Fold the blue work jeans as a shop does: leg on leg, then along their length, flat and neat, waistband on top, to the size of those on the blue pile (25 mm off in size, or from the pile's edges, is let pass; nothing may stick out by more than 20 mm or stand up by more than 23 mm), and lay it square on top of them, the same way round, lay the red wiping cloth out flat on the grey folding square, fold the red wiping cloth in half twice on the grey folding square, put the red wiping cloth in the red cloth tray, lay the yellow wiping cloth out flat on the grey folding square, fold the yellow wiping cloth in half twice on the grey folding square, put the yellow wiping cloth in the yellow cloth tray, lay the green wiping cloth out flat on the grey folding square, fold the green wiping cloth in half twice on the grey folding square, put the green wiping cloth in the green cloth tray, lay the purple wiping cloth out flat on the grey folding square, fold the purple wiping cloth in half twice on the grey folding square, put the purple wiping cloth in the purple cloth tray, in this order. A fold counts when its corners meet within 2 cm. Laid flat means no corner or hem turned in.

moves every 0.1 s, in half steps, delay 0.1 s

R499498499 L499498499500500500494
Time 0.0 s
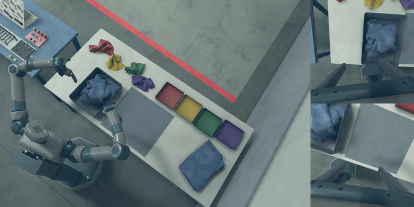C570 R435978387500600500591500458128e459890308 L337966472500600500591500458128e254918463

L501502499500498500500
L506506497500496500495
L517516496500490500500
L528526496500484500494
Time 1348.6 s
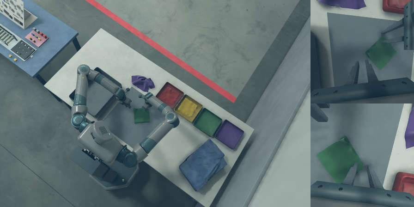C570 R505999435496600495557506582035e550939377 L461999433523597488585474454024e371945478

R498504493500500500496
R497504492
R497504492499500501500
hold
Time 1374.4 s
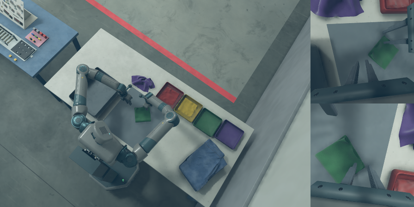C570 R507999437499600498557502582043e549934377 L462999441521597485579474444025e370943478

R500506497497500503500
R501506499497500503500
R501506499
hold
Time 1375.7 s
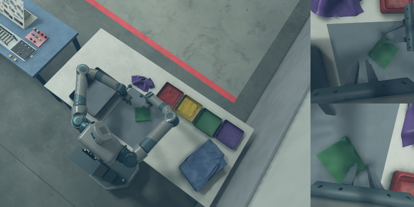C570 R507999437497600495557506582038e549937377 L462999441521597485579474444025e370943478

R497506492500500500497
R495506490
R497506492500500500497
R495506490
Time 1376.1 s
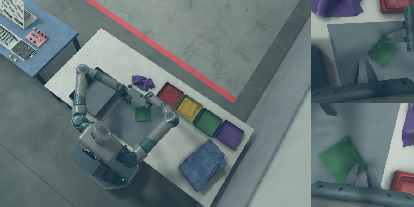C570 R507999437496600495557506582031e549936377 L462999441521597485579474444025e370943478

R497506492500500500497
R497506492
R495506493499500501497
R497506492
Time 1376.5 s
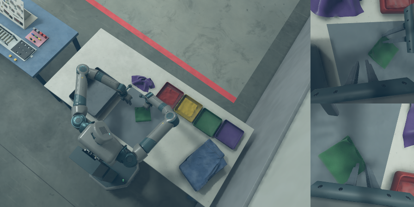C570 R506999436496600495557506582025e550936377 L462999441521597485579474444025e370943478

R497506492
R497506492497500500500
R495506490497500500497
hold
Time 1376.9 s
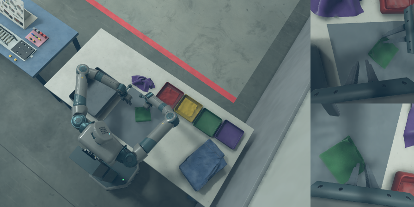C570 R506999435496600495557507582022e550937377 L462999441521597485579474444025e370943478

R497506492499500501500
R498506493
hold
hold
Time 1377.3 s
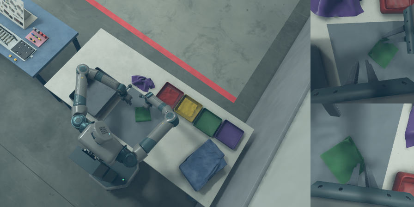C570 R505999435495600493557508582019e550937377 L462999441521597485579474444025e370943478

R500506494500500500497
R498506493499500501496
hold
R498506493499500501497
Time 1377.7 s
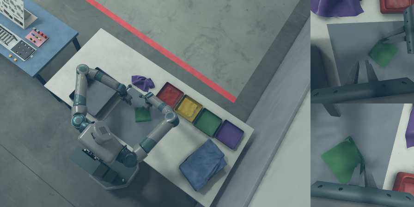C570 R505999435495600493557509582015e550937377 L462999441521597485579474444025e370943478

R498506493497500500500
R498506493497500500497
R498506493496500502500
R500506492
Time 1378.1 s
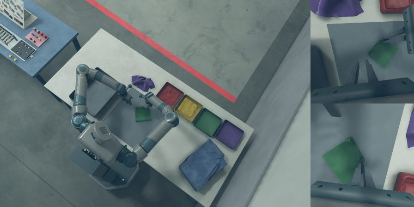C570 R505999434494600492557510582009e550937377 L462999441521597485579474444025e370943478

R500506492 L500498497
R500506492499500501497
R497506492
R498504493499500501504
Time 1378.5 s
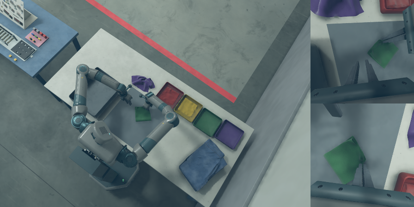C570 R505999434493599491557512582004e550938377 L462999441521597485579474444025e370943478

R498504493
R498504493499500501497
R498504493
R497504492
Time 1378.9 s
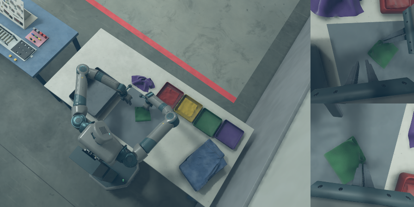C570 R504999433493599490557512581003e550938377 L462999441521597485579474444025e370943478

hold
hold
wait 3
R497500494
R497498494
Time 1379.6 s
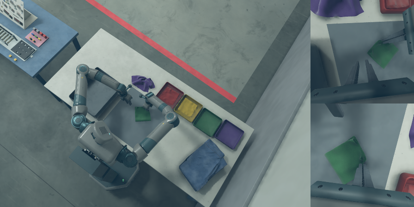C570 R504999433492599490557513581003e550938377 L462999441521597485579474444025e370943478

R497492494497500500500
R498484496496500502500
R498480496494500503500
R500478494
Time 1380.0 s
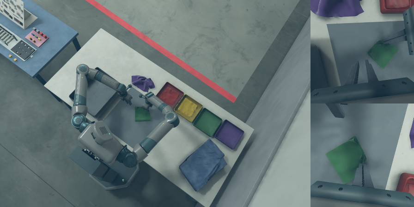C570 R504999432492599489557514581003e550938377 L462999441521597485579474444025e370943478

R500476494497500503500
R500474494
R497470494499500501500e499482499
R495470493499500501500
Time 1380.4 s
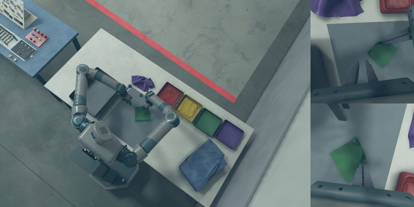C570 R504999432491599487556516581003e550936376 L462999441521597485579474444025e370943478

R494470492
R494470492
R495476493497500500500
R498480496
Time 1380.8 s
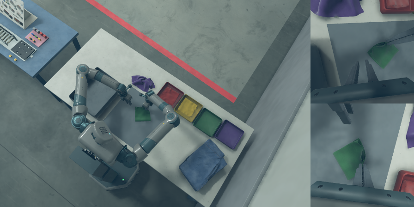C570 R503999431490599486556517581003e551933376 L462999441521597485579474444025e369944478

hold
R500492497
hold
hold
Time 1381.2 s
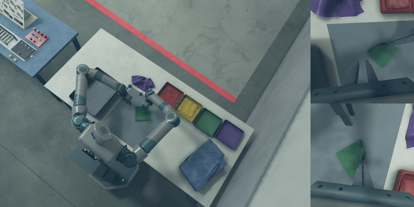C570 R503999431490598485556518581003e550932376 L462999441521597485579474444025e369944478

hold
R500488494
R498476490
R497458486503500500500
R495444482
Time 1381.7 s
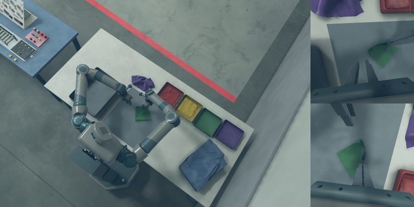C570 R503999431490598485556518581003e551931375 L462999441521597485579474444025e370944478

R493432480e508456483
R495428482501500499500
R494430483
R494432483501500499500
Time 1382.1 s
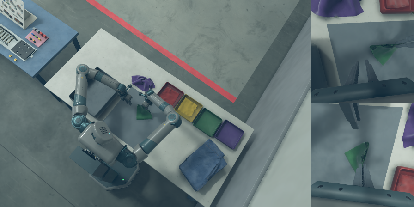C570 R502999428491599487557516581003e552924372 L462999441521597485579474444025e370943478

R492434482501500499500
R494434483504500498500e502456483
R495434487
R498436490504500498500
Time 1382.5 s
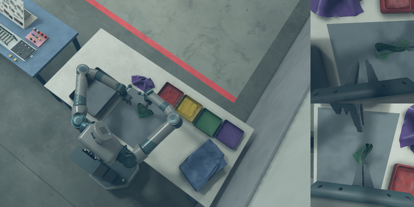C570 R501999426492599488557515581003e553917369 L462999441521597485579474444025e370943477

R502436491503504497500
R507438493501508499500
R513438495501514499500
R515440495501518499500e502466477
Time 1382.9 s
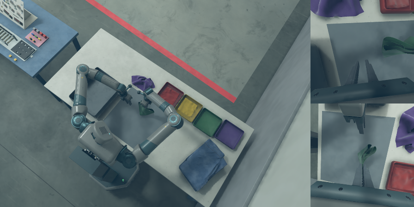C570 R501999425493599490558512580003e553911366 L462999441521597485579474444025e370943478

R518444495501524499500
R520450496501526499500
R521460495501528499500
R524468492500530500500
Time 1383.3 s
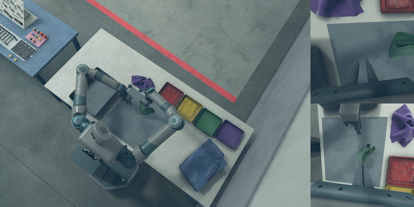C570 R504995425492599492567511574003e554905362 L462999441521597485579474444025e370943478

R528474493500532500500
R531478496500536500500
R535480500500538500500e509486478
R541482502500540500500
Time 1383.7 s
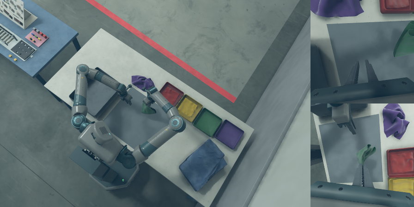C570 R508991424491599493578511561003e555903358 L462999441521597485579474444025e370943477

R544484505501542499500
R548486506501544499500
R551488506501546499500
R554490506500548500500
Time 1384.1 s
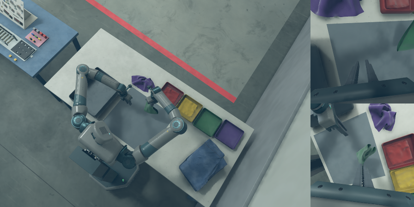C570 R514989425490599495590511543003e557901354 L462999441521597485579474444025e370943477

R556492507500548500500e511498483
R556494507500546500500
R554494509500546500500
R553496508501546499500
